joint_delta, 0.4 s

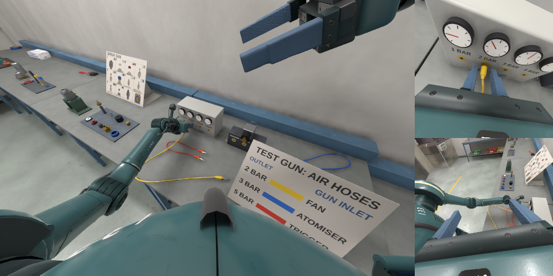R joints 93 53 -52 121 -57 60 -8, 345 -46 520, 11 89 -45, 99 -11 3, 110. L joints 35 12 -24 64 -138 42 -17, 680 134 62, 70 -41 -59, -45 -89 8, 29. Torso joints 505. Base. Head 3 47. Camera 109 4 573, 68 3 -73, 5 -100 0

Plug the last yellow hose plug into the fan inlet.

R500500500500500500499500 L463547501633523576486500 B500500500 E500500
